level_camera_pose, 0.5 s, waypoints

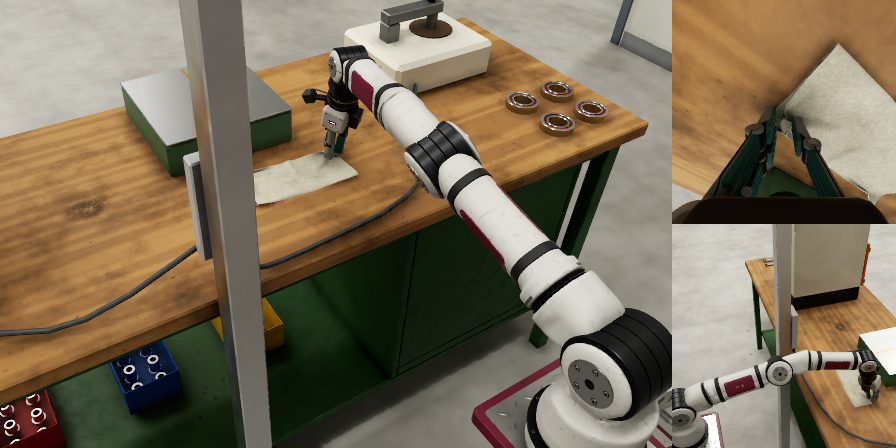R 14 848 1232, -12 96 24, -39 17 -91, 19. Camera 1775, 2 66 75, 100 -3 0
R503712558488596524461517409019

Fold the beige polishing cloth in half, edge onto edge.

R504706556488596524461517409020
